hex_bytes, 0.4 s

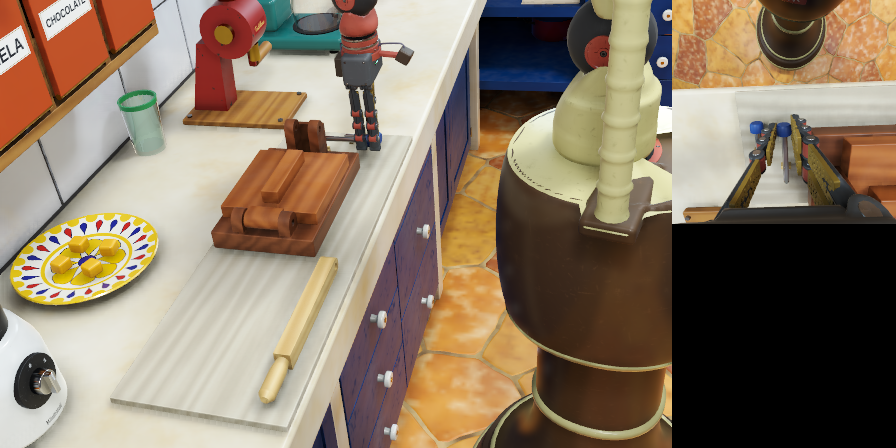R -21 744 1328, 0 100 0, -29 0 -96, 22. Camera 800, -7 58 81, 99 11 0

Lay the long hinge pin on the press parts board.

7F3806822800800800FFF
